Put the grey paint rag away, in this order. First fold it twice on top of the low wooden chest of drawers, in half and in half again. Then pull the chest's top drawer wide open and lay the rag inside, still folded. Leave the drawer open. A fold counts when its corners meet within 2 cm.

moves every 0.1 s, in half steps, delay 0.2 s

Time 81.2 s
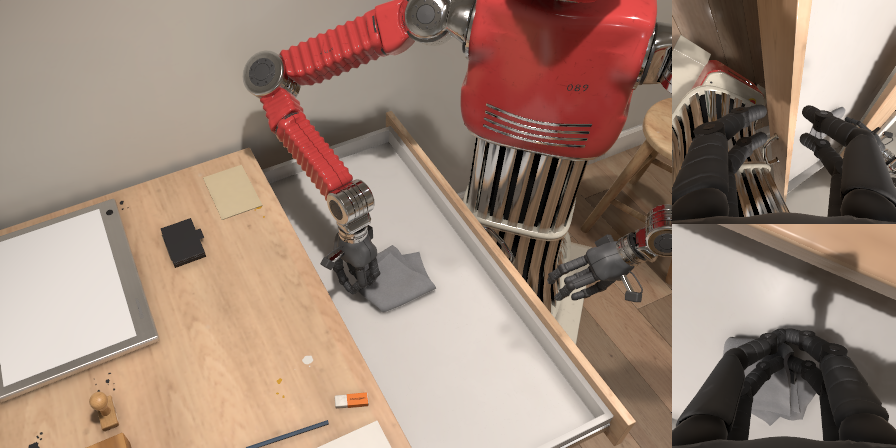C550 R503808469503599487429512569000t519498647i518507648m482510646r482494646e461723544 L609790449442581506422447466039t519527646i518473646m482472646r482528646e714702433

R492496525497512497500
hold
hold
hold
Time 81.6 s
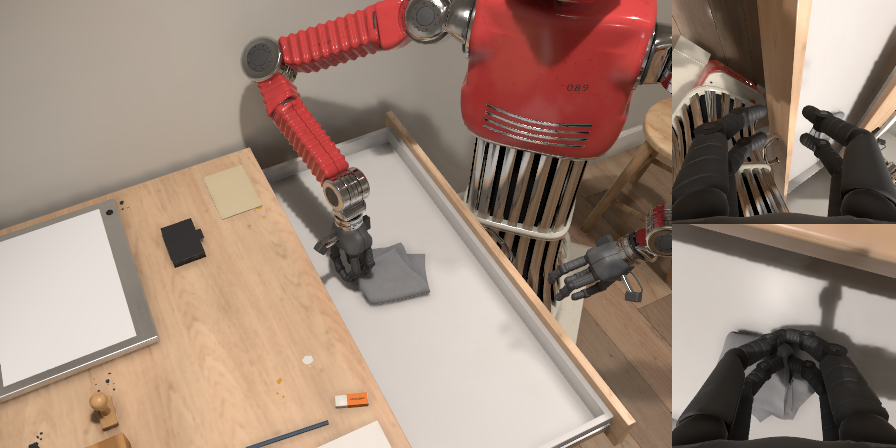C550 R501807476503599484437514576000t518498647i518507648m482510646r482494646e460719551 L609790449442581506422447466039t519527646i518473646m482472646r482528646e714702433

R501498502
hold
hold
hold
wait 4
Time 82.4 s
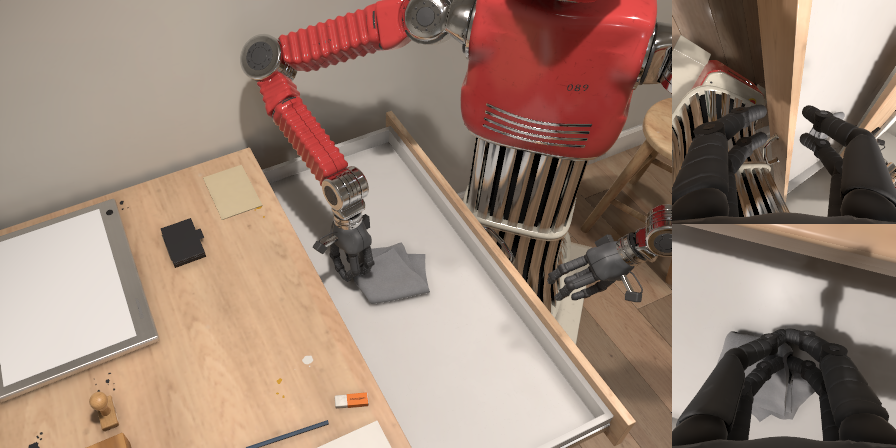C550 R501808476504599484437515576000t518498647i518507648m482510646r482494646e460719551 L609790449442581506422447466039t519527646i518473646m482472646r482528646e714702433

hold
hold
hold
hold
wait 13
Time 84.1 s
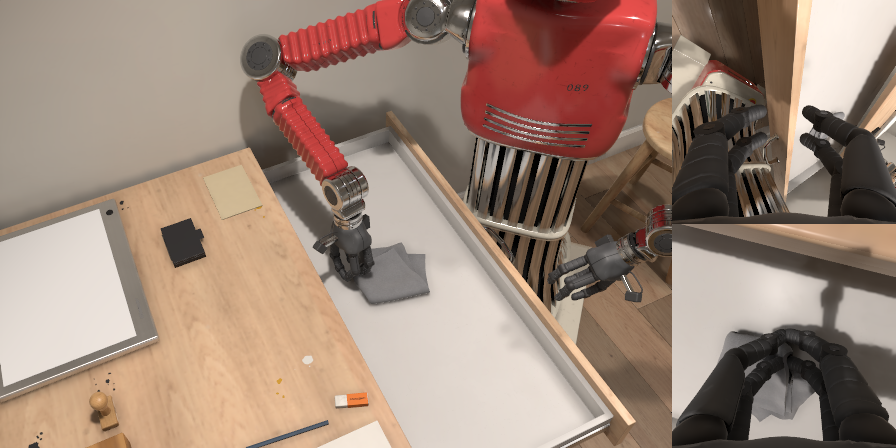C550 R501808476504599484437515576000t518498647i518507648m482510646r482494646e460719551 L609790449442581506422447466039t519527646i518473646m482472646r482528646e714702433

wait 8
R502468490503504503500
R506436479507510505500e495490473
R509420471508512506500
R509424471508514506500
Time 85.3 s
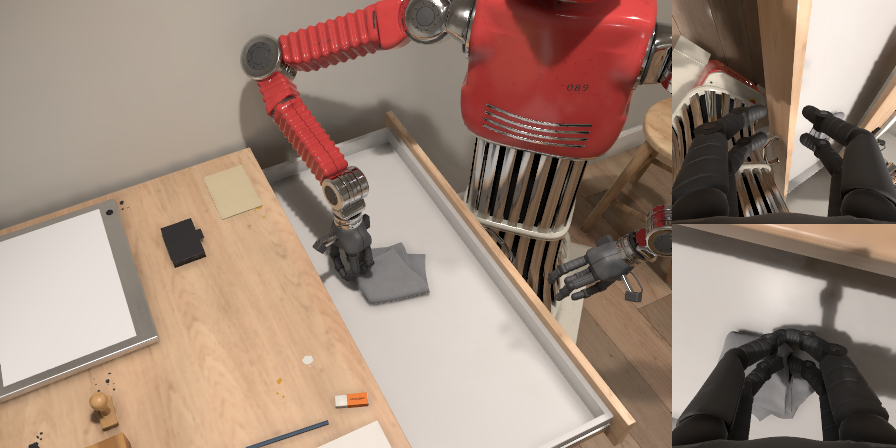C550 R501806475503599485438514577000t518498647i518507648m482510646r482494646e460719550 L609790449442581506422447466039t519527646i518473646m482472646r482528646e714702433

R512428468510516505500
R516428463510518505500
R516430460510520505500
R514436461507518505500
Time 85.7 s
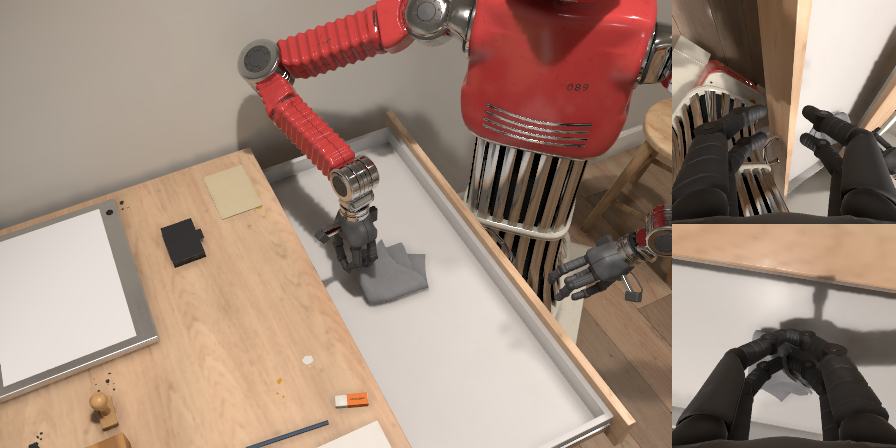C550 R503788468497600491447506585000t518498647i518507648m482510646r482494646e460719539 L609790449442581506422447466039t519527646i518473646m482472646r482528646e714702433

R509458474505512503500
hold
hold
hold
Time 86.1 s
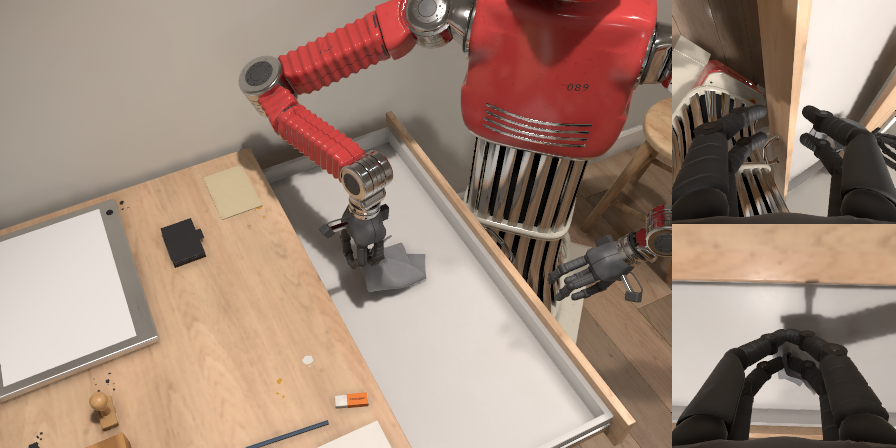C550 R506778462494600496456501590000t518498647i518507648m482510646r482495646e461720530 L609790449442581506422447466039t519527646i518473646m482472646r482528646e714702433

hold
hold
hold
R501496502
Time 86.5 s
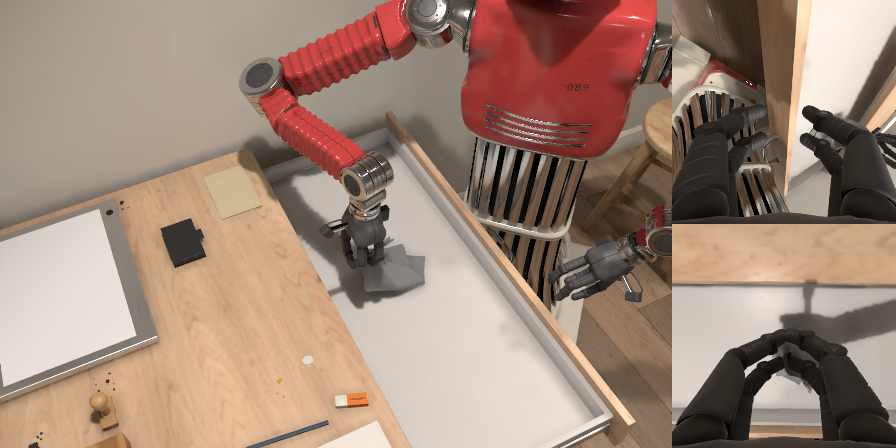C550 R505778461493600497456500590000t518498647i518507648m482510646r482495646e461720530 L609790449442581506422447466039t519527646i518473646m482472646r482528646e714702433

hold
hold
hold
hold
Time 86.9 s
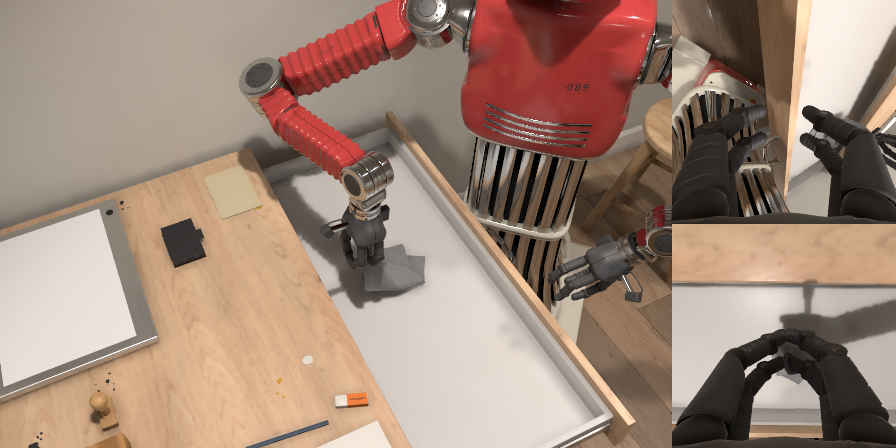C550 R506778462494600497456500590000t518498647i518507648m482510646r482495646e461720530 L609790449442581506422447466039t519527646i518473646m482472646r482528646e714702433

hold
hold
hold
hold
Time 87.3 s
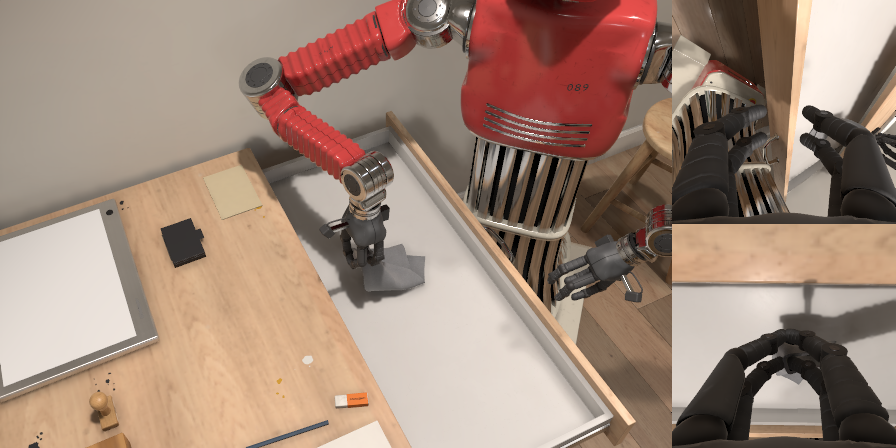C550 R506778462494600497456500590000t518498647i518507648m482510646r482495646e461720530 L609790449442581506422447466039t519527646i518473646m482472646r482528646e714702433

hold
hold
hold
hold
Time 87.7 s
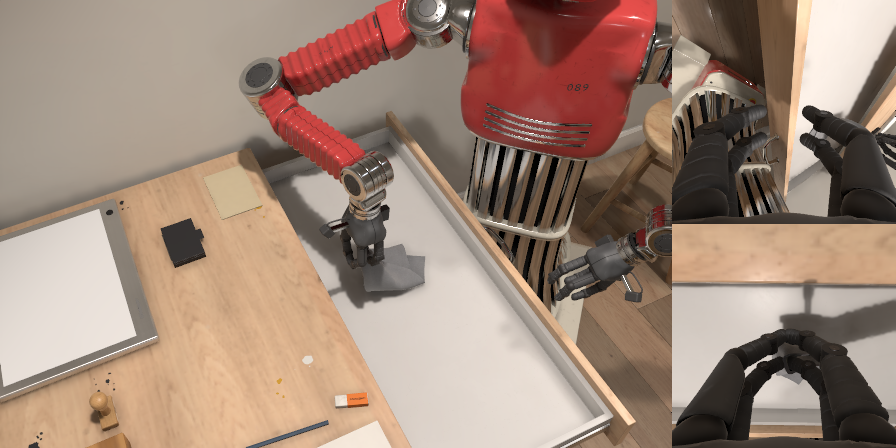C550 R506778462494600497456500590000t518498647i518507648m482510646r482495646e461720530 L609790449442581506422447466039t519527646i518473646m482472646r482528646e714702433

hold
hold
hold
hold
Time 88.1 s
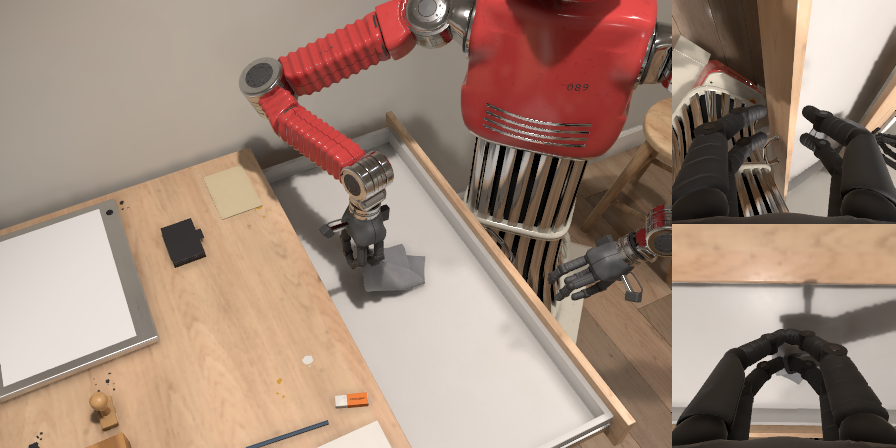C550 R506778462494600497456500590000t518498647i518507648m482510646r482495646e461720530 L609790449442581506422447466039t519527646i518473646m482472646r482528646e714702433

hold
hold
hold
hold
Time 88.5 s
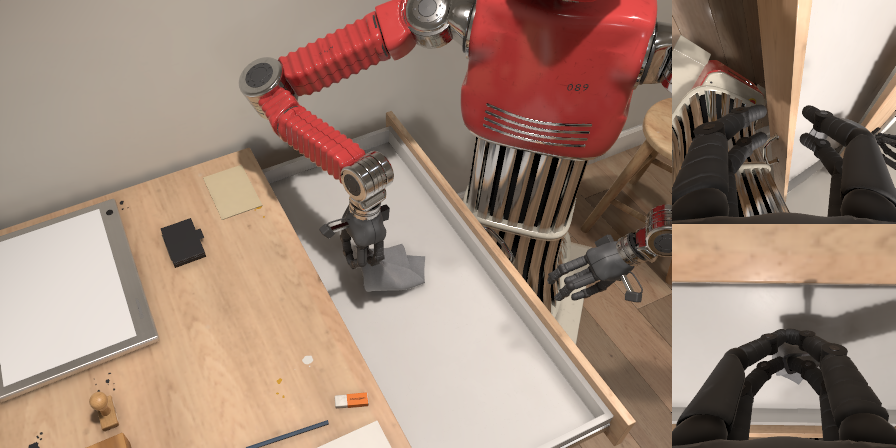C550 R506778462494600497456500590000t518498647i518507648m482510646r482495646e461720530 L609790449442581506422447466039t519527646i518473646m482472646r482528646e714702433

hold
hold
hold
hold
hold
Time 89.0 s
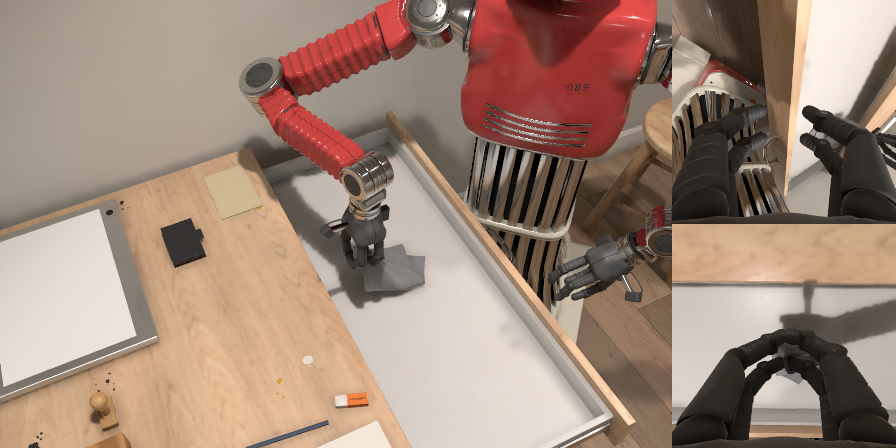C550 R506778462494600497456500590000t518498647i518507648m482510646r482495646e461720530 L609790449442581506422447466039t519527646i518473646m482472646r482528646e714702433

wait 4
R497520515496502498500
R493540529495506497500
R490548540495506497500
R490542540493506498500
R491540545493506498500
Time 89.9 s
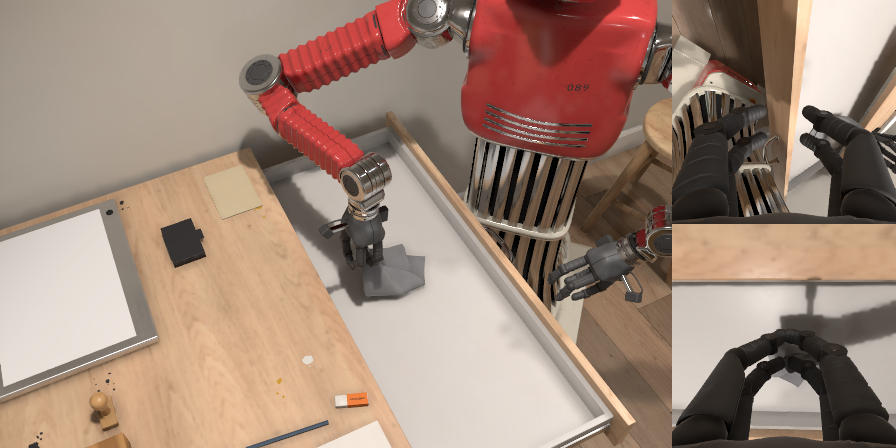C550 R505782464495600495458502591000t518498647i518507648m482510646r482495646e461720534 L609790449442581506422447466039t519527646i518473646m482472646r482528646e714702433

R492536546493506498500
R492534546492504497500
R492536543493504495500
R494534539495504497500
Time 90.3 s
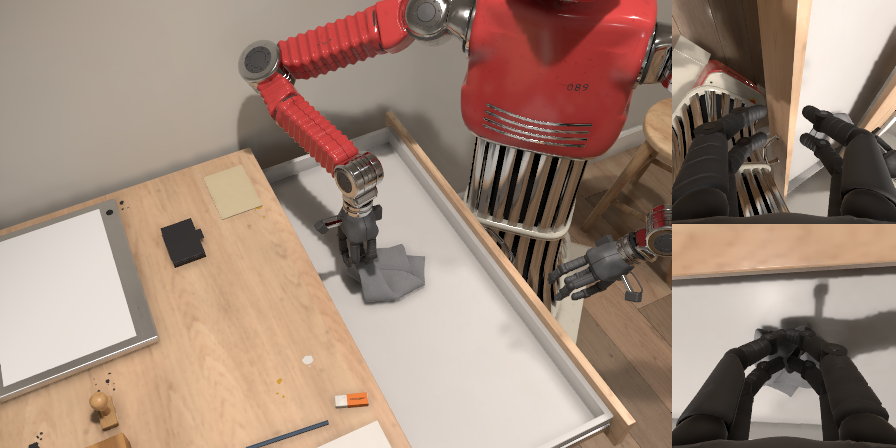C550 R503792474496599490462508592000t518498647i518507648m482510646r482495646e459717548 L609790449442581506422447466039t519527646i518473646m482472646r482528646e714702433

R496532532496506498500
R498532528497506500500
R496532527497504500500
R498532525496504498500
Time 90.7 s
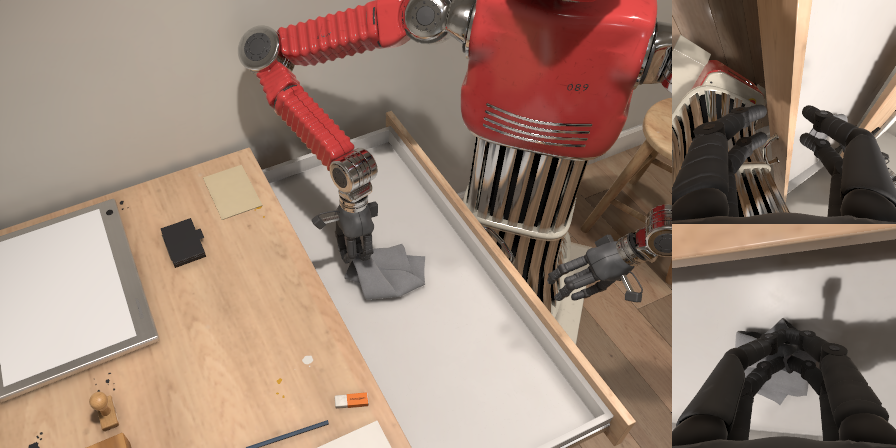C550 R502799481498599486465512593000t518498647i518507648m482510646r482495646e459715554 L609790449442581506422447466039t519527646i518473646m482472646r482528646e714702433

R500530524496504498500
R500518516
R500504506500502500500
hold
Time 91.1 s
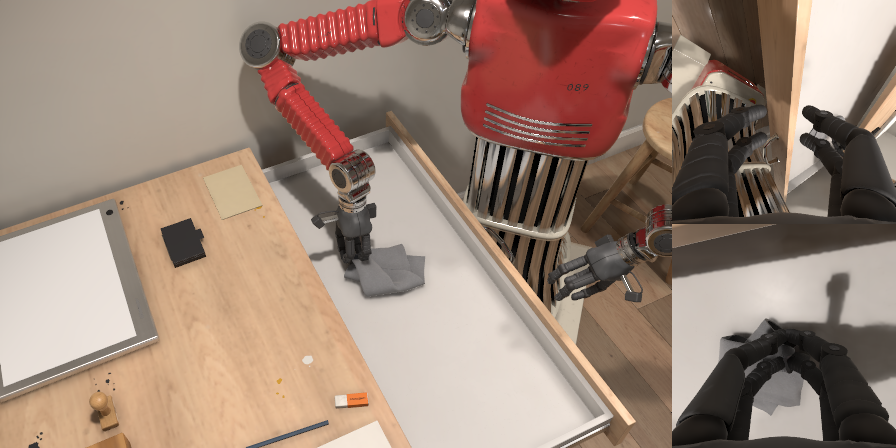C550 R501806486498599484468514594000t518498647i518507648m482510646r482495646e460715557 L609790449442581506422447466039t519527646i518473646m482472646r482528646e714702433

R500498500
hold
hold
hold
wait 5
